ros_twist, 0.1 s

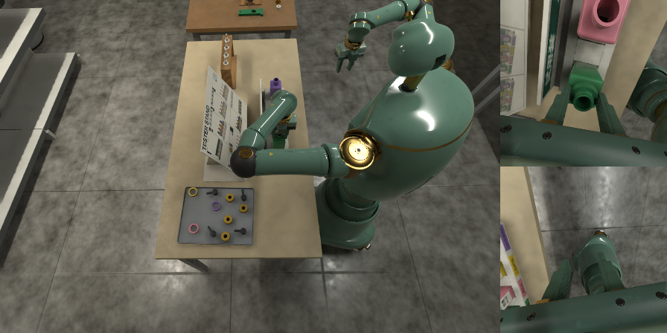R 371 -223 201, 0 0 -100, -58 -81 0, 40. L 370 200 134, 0 0 -100, -71 -70 0, 39. Base. Camera 6 709 1071, 34 -31 -89, -72 -70 -3

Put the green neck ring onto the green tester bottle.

right_twist: {linear: {x: 0.000, y: 0.000, z: 0.000}, angular: {x: 0.00, y: 0.00, z: 0.00}}
right_gripper: {position: 0.040}
left_twist: {linear: {x: 0.000, y: 0.001, z: -0.012}, angular: {x: 0.00, y: 0.00, z: 0.00}}
left_gripper: {position: 0.035}
cmd_vel: {linear: {x: 0.000, y: 0.000}, angular: {z: 0.00}}
